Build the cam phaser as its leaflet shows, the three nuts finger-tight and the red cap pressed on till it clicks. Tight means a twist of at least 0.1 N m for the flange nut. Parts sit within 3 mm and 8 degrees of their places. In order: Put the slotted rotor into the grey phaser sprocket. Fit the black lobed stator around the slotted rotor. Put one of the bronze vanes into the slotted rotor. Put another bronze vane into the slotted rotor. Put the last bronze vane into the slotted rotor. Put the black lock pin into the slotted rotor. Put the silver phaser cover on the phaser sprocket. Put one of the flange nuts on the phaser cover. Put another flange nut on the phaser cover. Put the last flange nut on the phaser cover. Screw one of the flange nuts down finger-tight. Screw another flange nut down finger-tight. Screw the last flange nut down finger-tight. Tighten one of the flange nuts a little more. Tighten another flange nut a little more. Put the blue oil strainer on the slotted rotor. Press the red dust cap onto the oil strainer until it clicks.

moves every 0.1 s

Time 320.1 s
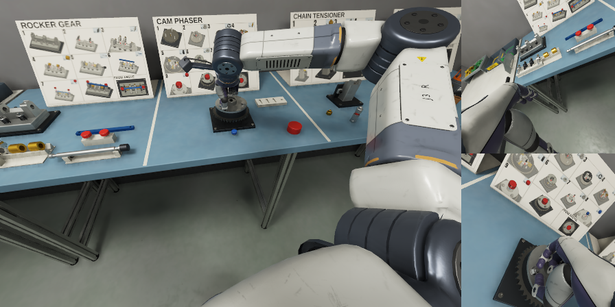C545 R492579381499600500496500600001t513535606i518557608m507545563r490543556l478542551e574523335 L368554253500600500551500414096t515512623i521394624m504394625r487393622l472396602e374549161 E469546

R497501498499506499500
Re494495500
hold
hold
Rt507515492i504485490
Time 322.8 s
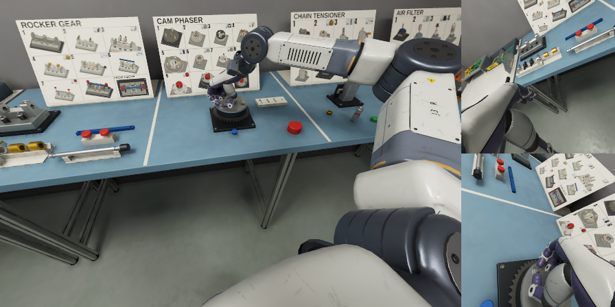C545 R491579381500600500412500547002t518534605i519558608m507543574r490540566l479539559e586533333 L368554253500600500551500414096t515512623i521394624m504394625r487393622l472396602e374549161 E469546

Rt503518489i504482487m500500497
Rt502516492i503483490m500500497r500500497l501501497
R500500499500501500500m500500497r500500497l501500497
R500500500500503500500t502517490i504481488m500500497
R500501500500506500500t503519488i505480485m500500497r500500497l500500498
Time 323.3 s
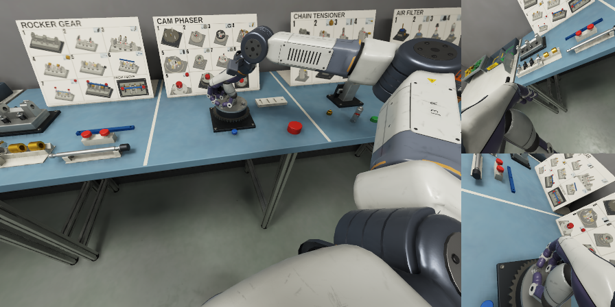C545 R491579381500600500412500548002t517534606i518558608m507544569r490540561l479539554e586533333 L368554253500600500551500414096t515512623i521394624m504394625r487393622l472396602e374549161 E469546

R501501500500510500500m500500497l500500498
R501501500500516500500m500500497r500501497
R501501500500522499500m500500497l500501498
R501501500500526499500e496489499
R501501500500527500500
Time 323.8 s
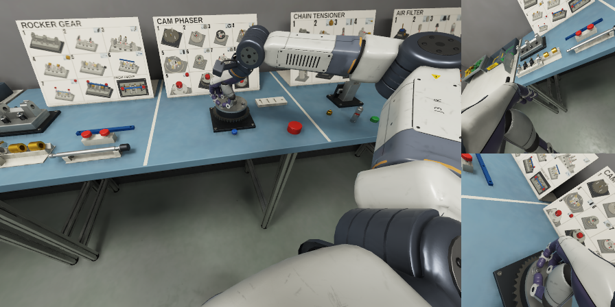C545 R492579381500600500431501572002t515534606i518558608m507544564r490541558l479540552e585530332 L368554253500600500551500414096t515512623i521394624m504394625r487393622l472396602e374549161 E469546

R500501499500527500500t505520488m500501499r500501499l500501499
R500501499500526500500e488488502
R499501499500520500500
R499501499500513499500i505481486m500501499r500501499l500501500
R499501499500506499500
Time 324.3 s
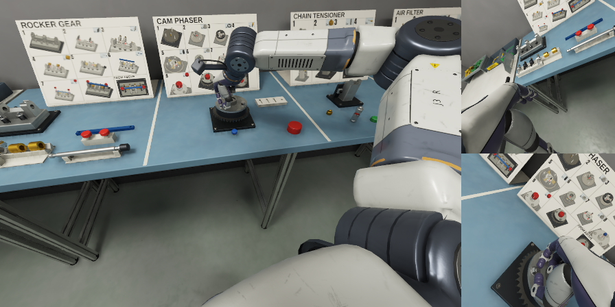C545 R492579381500600500462500593001t514535606i518557608m507545563r490542557l478541551e581525333 L368554253500600500551500414096t515512623i521394624m504394625r487393622l472396602e374549161 E469546

hold
R498501499500500500500
hold
Rt506516491i504484490r500501500
Rt502506497i501494497
Rt500499500i500501500r500499500
Rt500496501i500503500r500499500
Rt500494501i499505500
